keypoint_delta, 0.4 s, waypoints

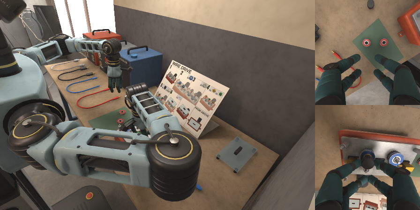R -33 511 488, 7 99 12, -73 -3 69, 22, tips 19 -18 131, 19 20 131, -19 7 127, -19 -6 127. L -197 454 767, 0 100 0, 1 0 -100, 28, tips 19 22 131, 19 -22 131, -19 -21 131, -19 22 131. Base. Camera 1456, 3 58 81, 100 -6 0

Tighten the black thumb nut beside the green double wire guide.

R501494500512500503473499504t500493501i500507500m500516504r500482504 L500500500500500495499500504t500500500i500499500m500500499r500499500 B500500500
